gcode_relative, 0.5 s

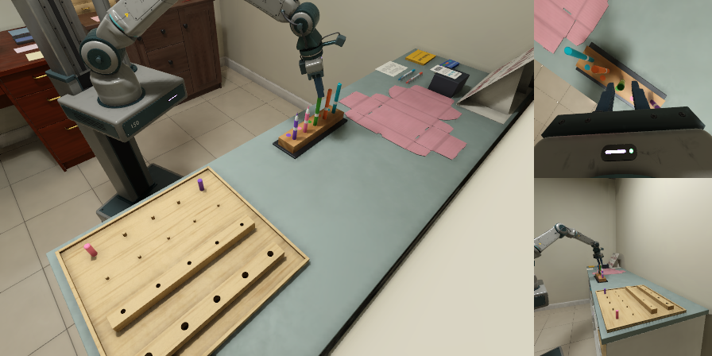R 722 261 182, 32 13 -94, 37 -93 0, 29. Camera 942 -566 657, -30 61 -73, 89 46 2

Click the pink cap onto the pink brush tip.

G91 G1 X-40.9 Y-98.8 Z-1.1 A0.2 B0.1 C-7.5 S29.2
